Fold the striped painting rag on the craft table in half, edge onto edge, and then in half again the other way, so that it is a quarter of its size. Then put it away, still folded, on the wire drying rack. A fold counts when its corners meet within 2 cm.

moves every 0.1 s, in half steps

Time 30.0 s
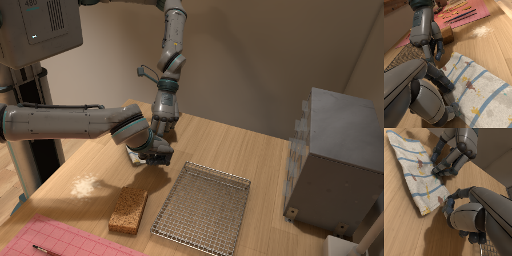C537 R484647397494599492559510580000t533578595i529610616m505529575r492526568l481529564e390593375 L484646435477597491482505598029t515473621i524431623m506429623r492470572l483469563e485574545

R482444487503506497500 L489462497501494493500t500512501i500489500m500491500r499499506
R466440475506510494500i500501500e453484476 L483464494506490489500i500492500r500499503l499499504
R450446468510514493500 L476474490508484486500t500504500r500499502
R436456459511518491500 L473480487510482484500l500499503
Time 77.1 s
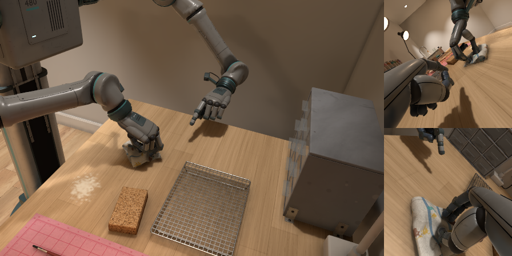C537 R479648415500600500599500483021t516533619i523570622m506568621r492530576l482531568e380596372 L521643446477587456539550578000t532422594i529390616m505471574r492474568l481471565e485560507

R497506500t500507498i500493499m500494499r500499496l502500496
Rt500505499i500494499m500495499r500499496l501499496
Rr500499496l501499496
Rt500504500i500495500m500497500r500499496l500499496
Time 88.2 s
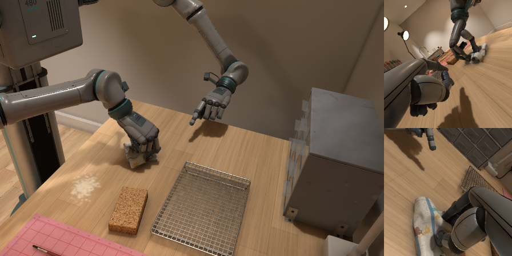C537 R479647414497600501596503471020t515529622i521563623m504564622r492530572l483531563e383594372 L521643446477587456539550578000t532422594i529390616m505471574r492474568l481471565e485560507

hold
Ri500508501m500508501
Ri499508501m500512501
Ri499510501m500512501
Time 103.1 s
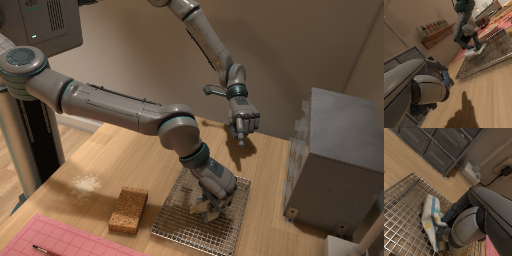C537 R525641367497600501595503470001t517535623i521553621m504548618r492530572l483531563e420581396 L547639423509587451485550585000t532422594i529390616m505471574r492474568l481471565e483559500

Rm500512504
Rm500512503
Ri500508501m500511502
Ri500508501m500510502
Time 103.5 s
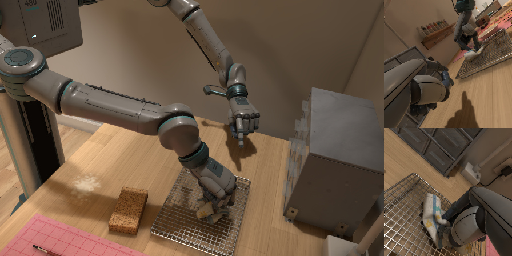C537 R525641367497600501595503470007t517538622i521561623m504559621r492530572l483531563e420582395 L547639423509587451485550585000t532422594i529390616m505471574r492474568l481471565e483559500

Ri500508501
Ri500508500
R501502499i500508500
Ri500508500
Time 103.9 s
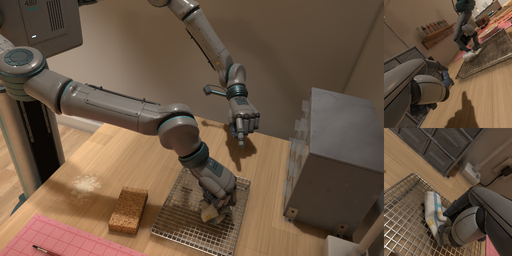C537 R525641367497600501595503470014t517539622i521571624m504565622r492530572l483531563e420581395 L547639423509587451485550585000t532422594i529390616m505471574r492474568l481471565e483559500

hold
R500502500i500500499
hold
hold
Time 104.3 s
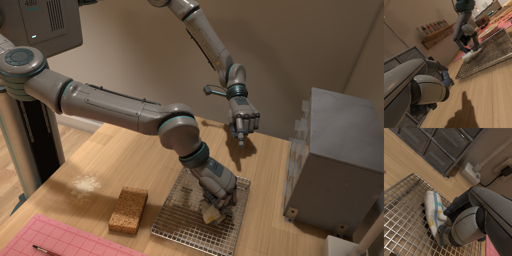C537 R525641367497600501595503470015t517539622i521573623m504565622r492530572l483531563e420581395 L547639423509587451485550585000t532422594i529390616m505471574r492474568l481471565e483559500

Ri500499500
Rt498482500i503500501m502510501r500500505l499501507
R500498500t498476500i504507500m503519500
R500496500499500499500t499477500i504508500m504521500
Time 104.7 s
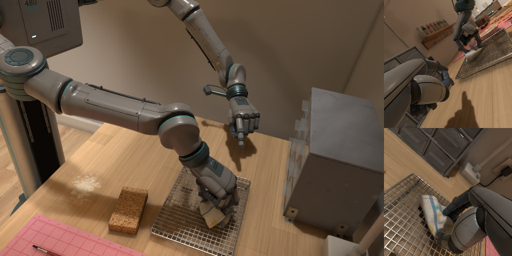C537 R525640367497600500595503470039t515522622i524577623m506576623r492530576l482532569e420581395 L547639423509587451485550585000t532422594i529390616m505471574r492474568l481471565e483559500

R500496500500500497500i502508499m503517499r499501502
R500494500500500497500t500496500i500502500
R499490501499500496500i499499500m500504500
R497486500499500496500m498495501
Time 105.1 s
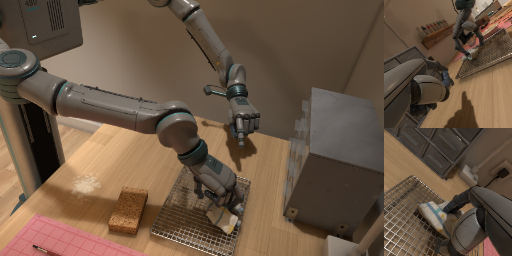C537 R525639367499600500595501470055t515515622i525581623m508588622r491531578l482532570e418581392 L547639423509587451485550585000t532422594i529390616m505471574r492474568l481471565e483559500

R496482501499500496500i499499500m498493501
R492476503499500496500m498493501
R480468506499500493500m499496500
R465464510499500493500m500498500
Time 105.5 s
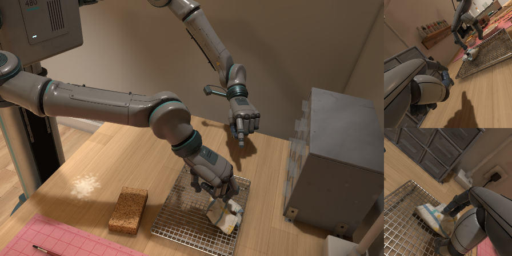C537 R522633368504600498595495470050t515515622i524580623m506581623r491531578l482532570e412580385 L547639423509587451485550585000t532422594i529390616m505471574r492474568l481471565e483559500

R451466516499500493500e435494444
R442468519499500493500e430498448
R436470522499500493500
R434472522500498494500
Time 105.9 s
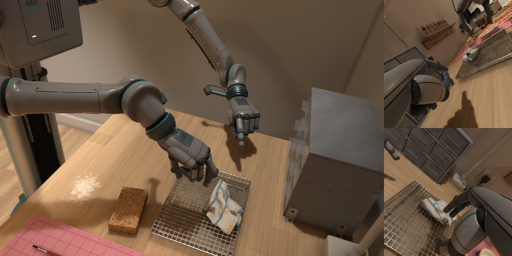C537 R509626372510599496595489470050t515515622i524580623m506580623r491531578l482532570e396578374 L547639423509587451485550585000t532422594i529390616m505471574r492474568l481471565e483559500

R432474520500498494500
R431476522499500496500
R432478523499500496500e435494478
R434478522499500496500e433498482
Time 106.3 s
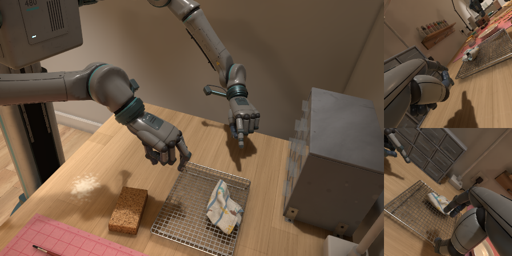C537 R495621377515599495594484470050t515515622i524580623m506580623r491531578l482532570e381576367 L547639423509587451485550585000t532422594i529390616m505471574r492474568l481471565e483559500

R434478519499500496500e438496486
R444482517500500497500
R470492510
hold
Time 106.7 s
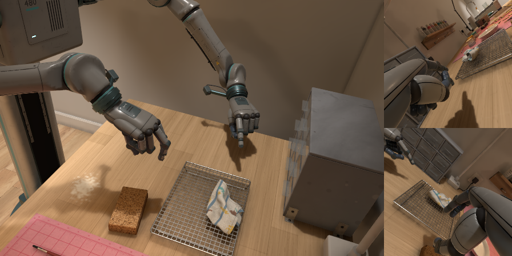C537 R485618380517598494594482470050t515515622i524580623m506580623r491531578l482532570e370575365 L547639423509587451485550585000t532422594i529390616m505471574r492474568l481471565e483559500

hold
hold
hold
R518504493500500503500t500496500i500504500m500504500
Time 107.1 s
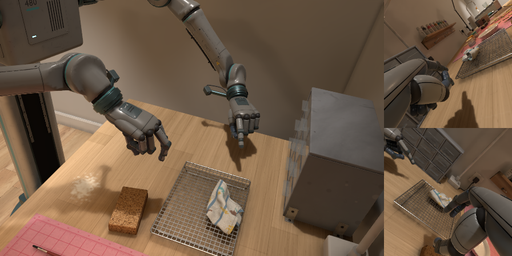C537 R486618380516598495594483470050t515515622i524580623m506580623r491531578l482532570e370575365 L547639423509587451485550585000t532422594i529390616m505471574r492474568l481471565e483559500

R541510487500500506500t500484500i500516499m500516500
R552514484499500507500t500476500i500523496m500524500
R552514484499500507500
R554514483499502507500t500488499e561508518
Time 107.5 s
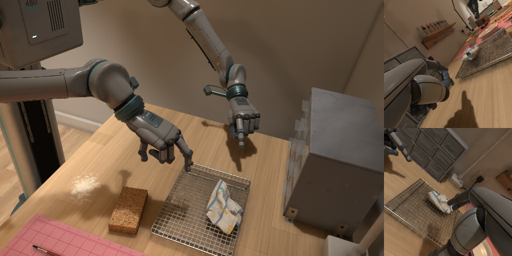C537 R497621376511599494595488470093t515493623i524602620m507603623r491531578l482532570e381575367 L547639423509587451485550585000t532422594i529390616m505471574r492474568l481471565e483559500

R555516481500502508500e562510522
R559520480500502508500
R562520480500500508500
R565520480500500508500
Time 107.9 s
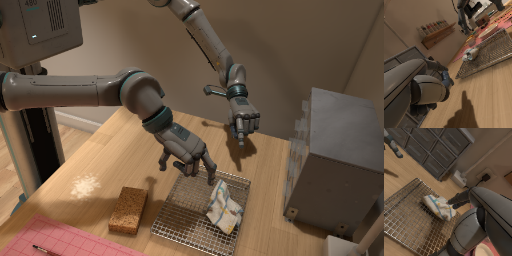C537 R509625372503600495595495470093t515490622i524603619m507605623r491531578l482532570e395576373 L547639423509587451485550585000t532422594i529390616m505471574r492474568l481471565e483559500

R565522480499502507500
R561526481497502508500e574508556
R555528484499500510500e572512566
R544534487500500508500
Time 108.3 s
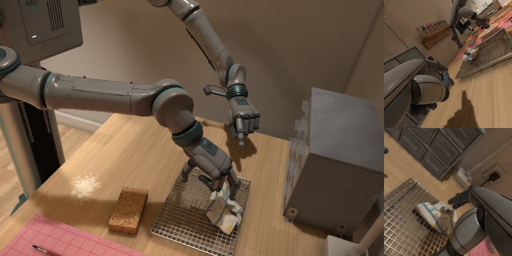C537 R522630368496600495595503469093t515490622i524603619m507605623r491531578l482532570e412577385 L547639423509587451485550585000t532422594i529390616m505471574r492474568l481471565e483559500

R531536491500500506500
R517536494
R506532497499500501500
R500528497
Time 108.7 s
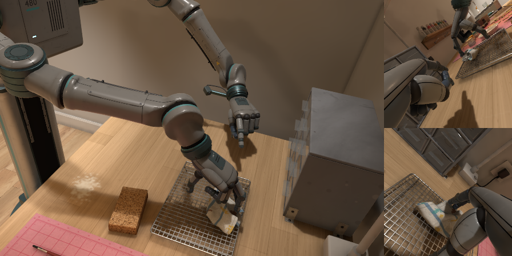C537 R524637367493600495595505469093t515490622i524603619m507605623r491531578l482532570e420579395 L547639423509587451485550585000t532422594i529390616m505471574r492474568l481471565e483559500

R501520499
R501512499
hold
hold
Rm500501500
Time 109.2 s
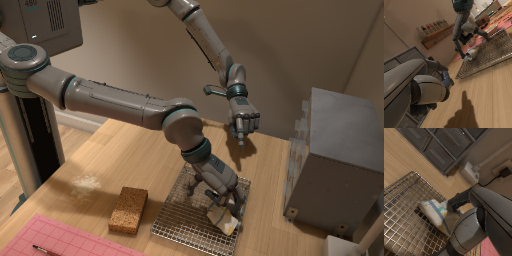C537 R525640367493600495595505469093t515490622i524603619m506605623r491531578l482532570e421580396 L547639423509587451485550585000t532422594i529390616m505471574r492474568l481471565e483559500

hold
hold
R499502501496500504500
R499504504486500509500
R500504506480500509500
